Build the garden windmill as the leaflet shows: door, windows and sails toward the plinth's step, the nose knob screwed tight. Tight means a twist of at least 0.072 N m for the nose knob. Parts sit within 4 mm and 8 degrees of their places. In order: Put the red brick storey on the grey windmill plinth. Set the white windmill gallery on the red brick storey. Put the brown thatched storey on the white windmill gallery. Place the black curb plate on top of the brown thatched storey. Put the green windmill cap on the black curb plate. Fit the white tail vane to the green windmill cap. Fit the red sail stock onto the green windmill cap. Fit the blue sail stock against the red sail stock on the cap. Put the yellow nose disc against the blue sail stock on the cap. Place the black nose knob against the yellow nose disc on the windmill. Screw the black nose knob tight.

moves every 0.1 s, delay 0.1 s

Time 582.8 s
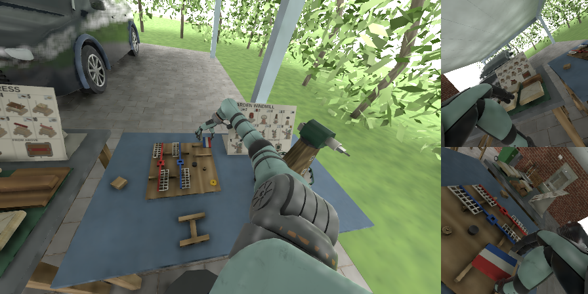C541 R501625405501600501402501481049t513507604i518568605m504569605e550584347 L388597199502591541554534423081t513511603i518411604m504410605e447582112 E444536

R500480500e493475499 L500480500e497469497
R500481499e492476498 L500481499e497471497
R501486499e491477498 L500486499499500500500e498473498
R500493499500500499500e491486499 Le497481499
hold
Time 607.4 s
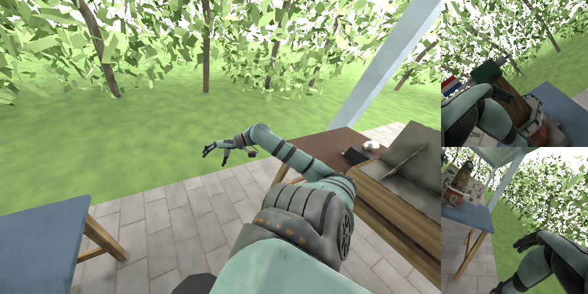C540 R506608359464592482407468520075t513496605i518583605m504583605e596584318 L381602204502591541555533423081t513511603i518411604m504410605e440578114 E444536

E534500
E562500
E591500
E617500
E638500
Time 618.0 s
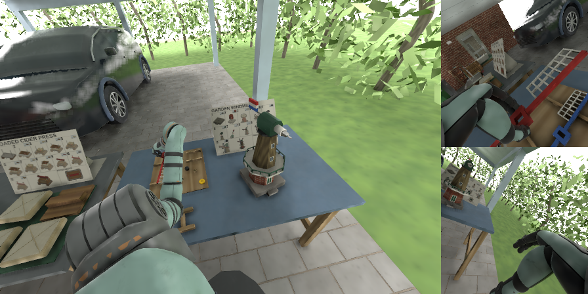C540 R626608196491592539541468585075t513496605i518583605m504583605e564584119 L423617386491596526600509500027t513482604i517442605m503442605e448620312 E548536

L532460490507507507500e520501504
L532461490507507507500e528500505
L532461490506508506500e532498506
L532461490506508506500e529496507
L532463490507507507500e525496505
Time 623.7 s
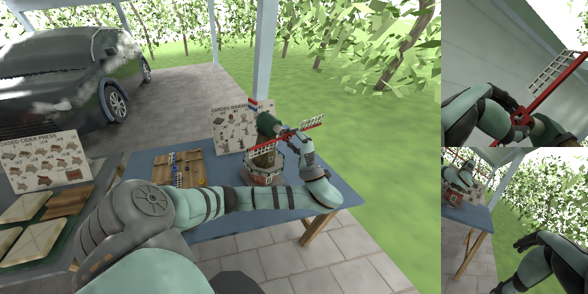C540 R625608196491592539541468585075t513496605i518583605m504583605e564584119 L552579352462501593503600501027t512482604i517443605m503442605e494610316 E548536

L496499506
L496498506t502485497i500510497
L496499505
L496499505
L497499505
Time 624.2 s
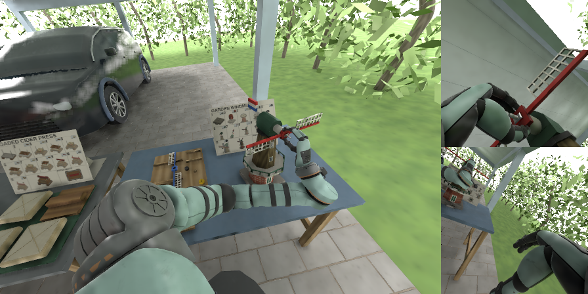C540 R625608196491592539541468585075t513496605i518583605m504583605e564584119 L551579355462500593503600501027t513482604i517443605m503442605e493610318 E548536

L497499504
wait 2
Lt501488498i500507498m500503499
Lt500496500i500502500m500501500
Lt500501500i500499500m500499500
Lt500501500i500499500m500499500
Lt500502500i500498500m500498500
Lt500502500i500498500m500497500
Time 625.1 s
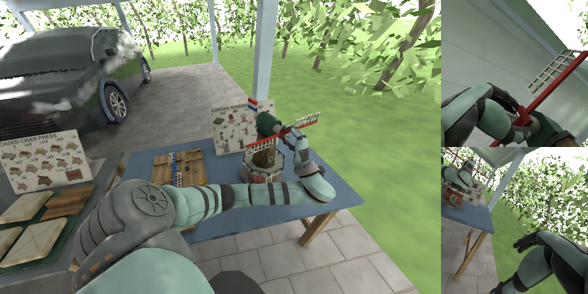C540 R625608196491592539541468585075t513496605i518583605m504583605e564584119 L551579356462500593503600501031t512485605i517441605m503441605e492610318 E548536

L498498501t500505500i500493500m500493500
Lt500510500i500488500m500488500
Lt500510500i500488500m500489500
Lt500506500m500492500
hold
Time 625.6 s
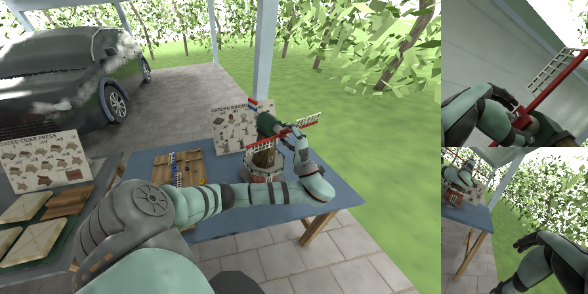C540 R625608196491592539541468585075t513496605i518583605m504583605e564584119 L551579357462500593503600501052t512494605i517429605m503429605e492610318 E548536

hold
L499499499
L500499495
L502499490
L504497481500500499500
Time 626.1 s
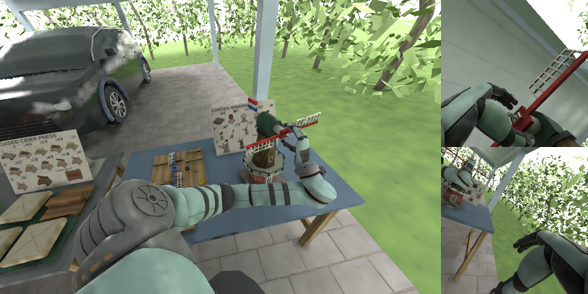C540 R625608196491592539541468585075t513496605i518583605m504583605e564584119 L551579355462500593503600501055t512495605i517427605m503427605e493610318 E548536

L503493472499500498500t500501500i500499500m500499500e510501490
L497488465498500497500
L491482461498499496500
L484477459498499495500i500499500
L478474458497499493500
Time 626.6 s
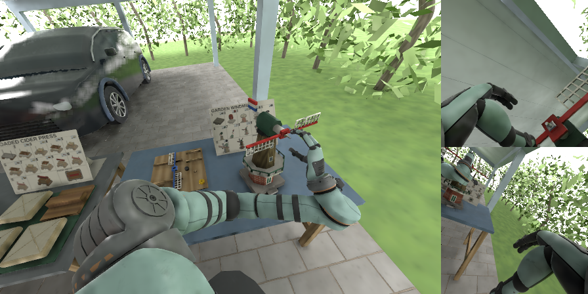C540 R625608196491592539541468585075t513496605i518583605m504583605e564584119 L551574339462504593507600499057t512496605i517427605m503426605e496612312 E548536

L476472458497499493500e510499491
L476470459497498493500e514495493
L476470459497498493500e518495488
L476472461497498493500e519495484
L475476469497498492500e516496483
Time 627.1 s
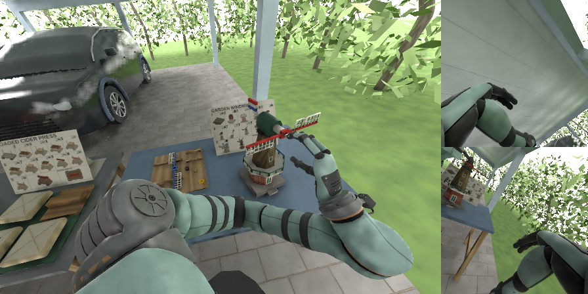C540 R625608196491592539541468585075t513496605i518583605m504583605e564584119 L538558314463516592521597491057t512496605i517426605m503426605e503611306 E548536

L473482479497498492500e511497486
L470490497496497490500e502501495
L466497515494497488500
L463504528493496487500
L462509535494495487500
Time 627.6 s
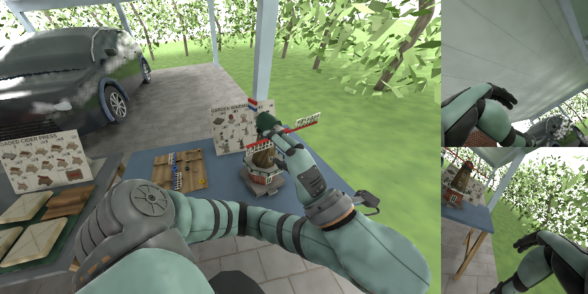C540 R625608197491592539541468585075t513496605i518583605m504583605e564584119 L523553311465532588540590483057t512496605i517426605m503426605e506611302 E548536

L461510536494495487500e478512505
L461509535493495487500e481509505
L461508536493495487500e483508502
L461509537493495487500e485508501
L461510538493494487500e487506502
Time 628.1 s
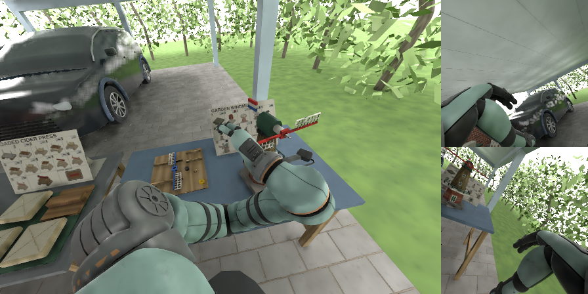C540 R626608196491592539541468585075t513496605i518583605m504583605e564584119 L502559330468552579563574477057t512496605i517426605m503426605e495617303 E548536

L460510538493494488500e489504503
L460510538493494488500e491502504
L460511538493493488500e492499509
L460511538492493489500e494497513
L460510538492493489500e497494514
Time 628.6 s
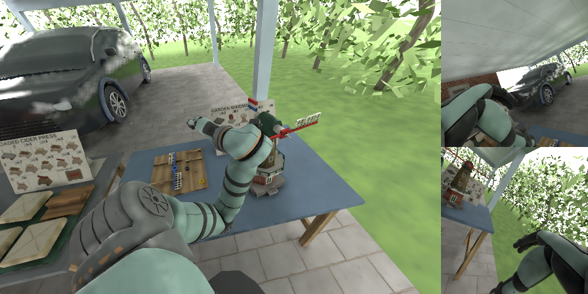C540 R626608196491592539541468585075t513496605i518583605m504583605e564584119 L481566351473570566581554476057t512496605i517426605m503426605e490619305 E548536

L460510537493492489500e498492516
L460510536493492490500e498490519
L460510537492492490500e497487523
L459509538492491490500e499483526
L459509538492491491500
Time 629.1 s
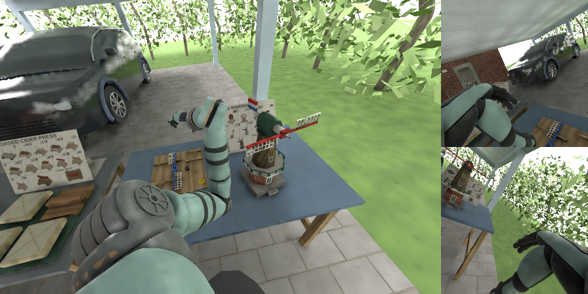C540 R626608196491592539541468585075t513496605i518583605m504583605e564584119 L460573371480584550593533483057t512496605i517426605m503426605e489614316 E548536

L460510537492491491500
L461512535492491492500
L462516532492492492500e483484523
L467524525493492493500
L473532517494492494500
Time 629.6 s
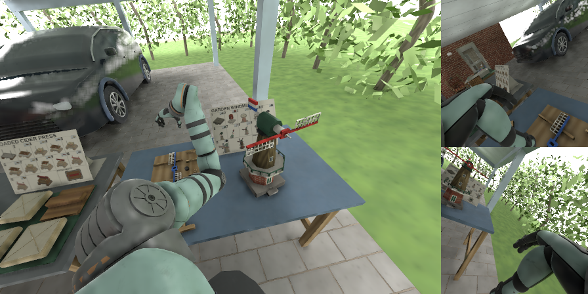C540 R626608196491592539541468585075t513496605i518583605m504583605e564584119 L440581390488594532599515495057t512496605i517426605m503426605e485603330 E548536

L479540511494493495500
L484546507494494495500
L485550505495493496500e489512493
L484550505494493496500e486511494
L483550504494494496500
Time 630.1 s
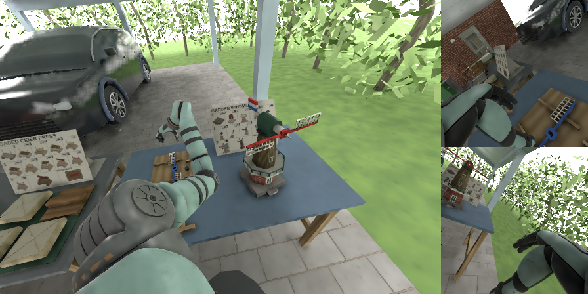C540 R626608196491592539541468585075t513496605i518583605m504583605e564584119 L430606395493598519600506508057t512496605i517426605m503426605e479605330 E548536

L483551503494494496500
L483551503494493496500
L484549504494494497500
L486545504495495497500
L489538503496495497500e481497505
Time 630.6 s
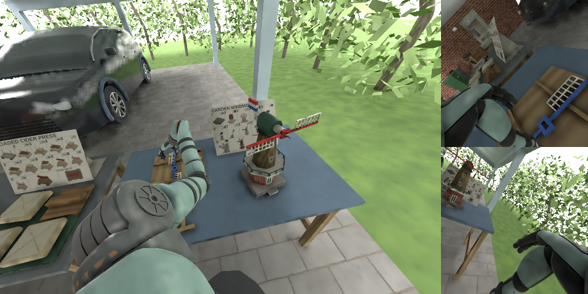C541 R626608196491592539541468585075t513496605i518583605m504583605e564584119 L422635397499600505598500519057t512496605i517426605m503426605e471607329 E548536

L492525503497496498500
L494514502498498499500
L497506501
hold
hold
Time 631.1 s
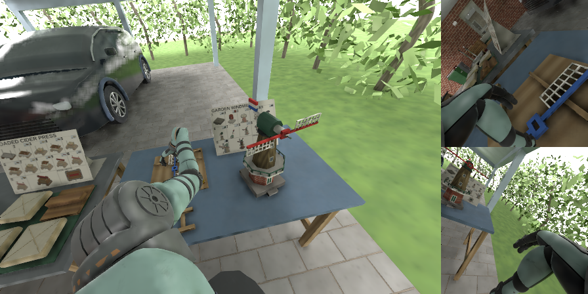C540 R626608196491592539541468585075t513496605i518583605m504583605e564584119 L419646398501600500597499524057t512496605i517426605m503426605e465606332 E548536

hold
hold
L500498499
L501498499
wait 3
L499503500
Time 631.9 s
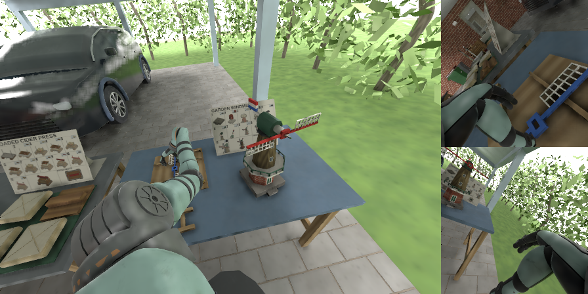C540 R626608196491592539541468585075t513496605i518583605m504583605e564584119 L419646398501600501597499524057t512496605i517426605m503426605e465606331 E548536

L500507500
L500513501
L499519501
L499520500501500500500
L500517500
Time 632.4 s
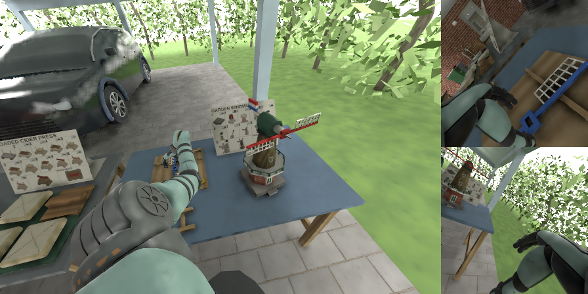C540 R626608196491592539541468585075t513496605i518583605m504583605e564584119 L419652399501600501597499524057t512496605i517426605m503426605e463606331 E548536

L500511500
L500505500
L500501500
hold
L499499499
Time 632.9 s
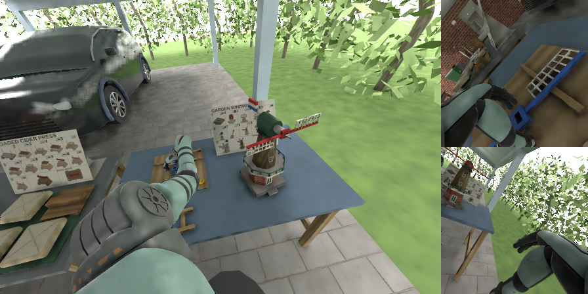C540 R626608196491592539541468585075t513496605i518583605m504583605e564584119 L420658399501600501597499524057t512496605i517426605m503426605e462606331 E548536

Lt500498500i500502500m500503500
Lt500496500i500505500m500505500
Lm500505500
Lt500496500i500505500m500505500
Lt500496500i500505500m500505500
Li500505500m500505500
Lt500496500i500505500m500505500
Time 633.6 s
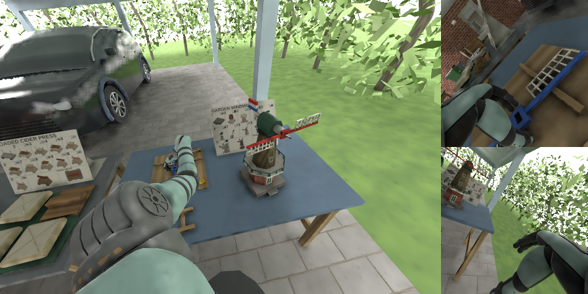C540 R626608196491592539541468585075t513496605i518583605m504583605e564584119 L419658399501600501597499524046t512491605i517432605m503433606e462606331 E548536

Lt500496500i500505500m500506500
Lt500496500i500505500m500505500
Lt500496500i500505500m500506500
Lt500495500i500505500m500506500
Lt500495500i500505500m500506500
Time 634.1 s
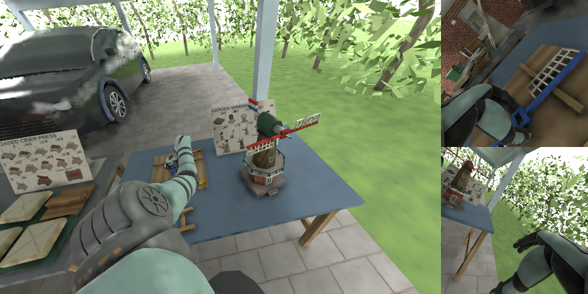C540 R626608196491592539541468585075t513496605i518583605m504583605e564584119 L419658399501600501597499524034t513486605i517440605m503440606e462606331 E548536

Lt500499500i500506500m500501500
Lt500498499i500501499m500502499
Lt501492499i500504499m500503499
Lt501485497i500506498m500505498
Lt501482497i500509498m500506498
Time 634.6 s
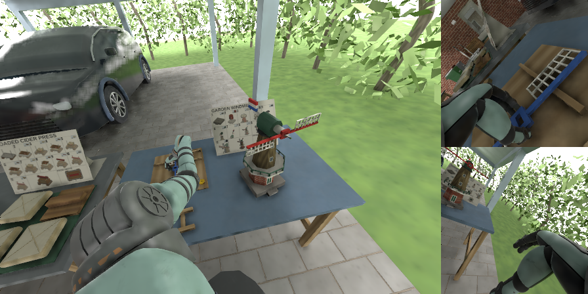C540 R626608196491592539541468585075t513496605i518583605m504583605e564584119 L419658399501600501597499524029t513485605i517443605m503443606e462606331 E548536

hold
Lt501484496i500510497m500507497
hold
Lm501507498
L500497500
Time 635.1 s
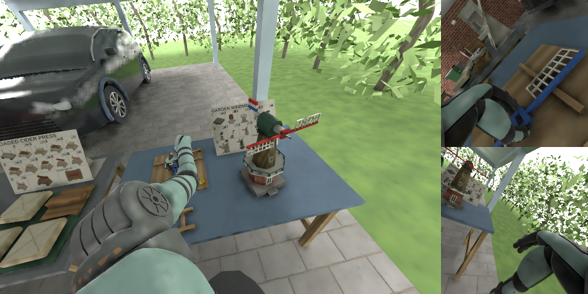C540 R626608196491592539541468585075t513496605i518583605m504583605e564584119 L419658399501600501597499524027t513483604i518444605m503444605e462606331 E548536

L500494500
L500490499
L500487499
L499486499
L499487499
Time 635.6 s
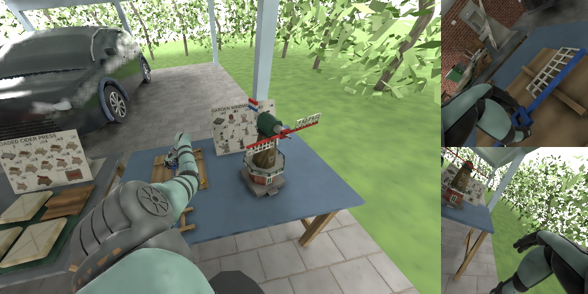C540 R626608196491592539541468585075t513496605i518583605m504583605e564584119 L420654399501600502597499524027t513483604i518444605m504444606e463606331 E548536

L499490500
L499494500
hold
L500498499
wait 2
L502494498500501500500
